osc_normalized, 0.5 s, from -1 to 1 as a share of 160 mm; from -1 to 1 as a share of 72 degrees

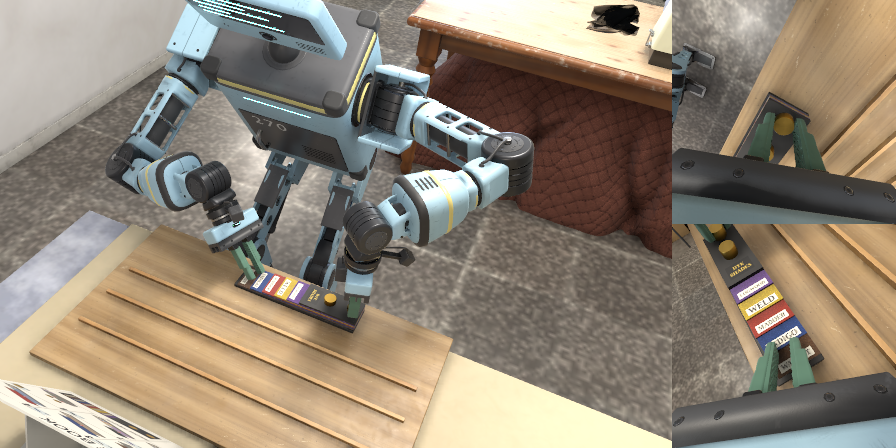R 498 111 790, 24 63 -74, 93 -36 0, 16. L 507 337 809, 1 -1 -100, 96 28 0, 24. Camera 1271 534 1723, -71 -23 -67, -38 92 8

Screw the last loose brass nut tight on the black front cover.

[0.000, 0.000, 0.000, 0.000, 0.000, 0.000, 0.71, -0.001, 0.001, -0.001, 0.005, -0.005, -0.798, 1.00]
